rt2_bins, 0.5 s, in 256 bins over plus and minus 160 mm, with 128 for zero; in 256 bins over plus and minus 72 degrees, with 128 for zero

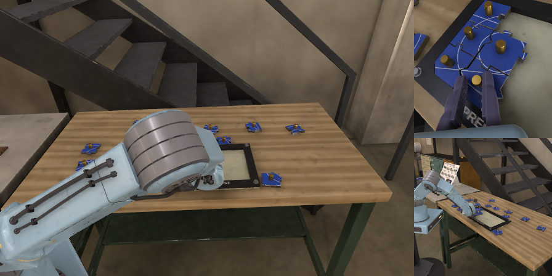R 513 84 32, -2 84 -54, 100 2 -1, 21. Base. Camera 178 -485 594, 54 63 -56, 75 -66 -3

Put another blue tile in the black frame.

0 133 129 153 127 128 127 148 128 128 128
